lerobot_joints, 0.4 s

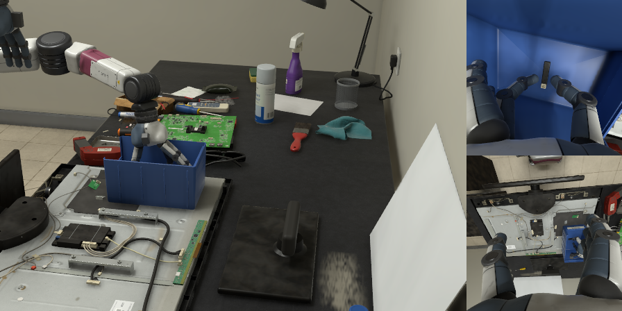R joints 169 11 56 83 -27 -90 -38, 490 -40 1207, 0 0 -100, 0 100 0, 126, tips 0 -75 145, 23 74 147, 0 74 147, -23 74 147. L joints 111 21 76 53 107 68 -143, 775 148 880, 18 -20 -96, -98 -14 -15, 19, tips 0 20 145, 23 -92 137, 0 -17 146, -23 -92 137. Torso joints 133. Camera 1206 -1347 1669, -14 89 -43, 99 16 2
{"right_j1.pos": 169.5, "right_j2.pos": 10.6, "right_j3.pos": 55.9, "right_j4.pos": 82.8, "right_j5.pos": -27.0, "right_j6.pos": -90.2, "right_j7.pos": -38.3, "right_grip.pos": 100, "right_thumb_x.pos": 0.0, "right_thumb_y.pos": -75.3, "right_thumb_z.pos": 145.1, "right_index_x.pos": 23.0, "right_index_y.pos": 73.7, "right_index_z.pos": 146.7, "right_middle_x.pos": 0.0, "right_middle_y.pos": 73.7, "right_middle_z.pos": 146.7, "right_ring_x.pos": -23.0, "right_ring_y.pos": 73.7, "right_ring_z.pos": 146.7, "left_j1.pos": 110.9, "left_j2.pos": 20.6, "left_j3.pos": 75.6, "left_j4.pos": 53.4, "left_j5.pos": 106.5, "left_j6.pos": 68.3, "left_j7.pos": -142.9, "left_grip.pos": 15, "left_thumb_x.pos": 0.0, "left_thumb_y.pos": 19.8, "left_thumb_z.pos": 144.7, "left_index_x.pos": 23.0, "left_index_y.pos": -92.1, "left_index_z.pos": 137.2, "left_middle_x.pos": 0.0, "left_middle_y.pos": -17.0, "left_middle_z.pos": 146.2, "left_ring_x.pos": -23.0, "left_ring_y.pos": -92.4, "left_ring_z.pos": 137.4, "t1.pos": 133.2}

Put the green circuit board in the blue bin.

{"right_j1.pos": 169.4, "right_j2.pos": 10.5, "right_j3.pos": 55.9, "right_j4.pos": 82.8, "right_j5.pos": -27.1, "right_j6.pos": -90.1, "right_j7.pos": -38.3, "right_grip.pos": 100, "right_thumb_x.pos": 0.0, "right_thumb_y.pos": -75.3, "right_thumb_z.pos": 145.1, "right_index_x.pos": 23.0, "right_index_y.pos": 73.6, "right_index_z.pos": 146.8, "right_middle_x.pos": 0.0, "right_middle_y.pos": 73.6, "right_middle_z.pos": 146.8, "right_ring_x.pos": -23.0, "right_ring_y.pos": 73.6, "right_ring_z.pos": 146.8, "left_j1.pos": 118.3, "left_j2.pos": 24.5, "left_j3.pos": 76.6, "left_j4.pos": 61.9, "left_j5.pos": 107.6, "left_j6.pos": 73.5, "left_j7.pos": -137.8, "left_grip.pos": 19, "left_thumb_x.pos": 0.0, "left_thumb_y.pos": 21.8, "left_thumb_z.pos": 144.7, "left_index_x.pos": 23.0, "left_index_y.pos": -101.9, "left_index_z.pos": 130.2, "left_middle_x.pos": 0.0, "left_middle_y.pos": -19.6, "left_middle_z.pos": 146.2, "left_ring_x.pos": -23.0, "left_ring_y.pos": -101.1, "left_ring_z.pos": 130.7, "t1.pos": 133.3}
